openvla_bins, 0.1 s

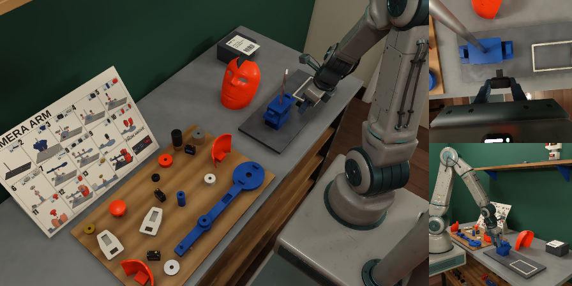R 293 -119 1161, -20 47 86, 64 -60 48, 41. Base. Camera 946, 0 -63 -78

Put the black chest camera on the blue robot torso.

125 133 130 128 128 128 72 128 128 128
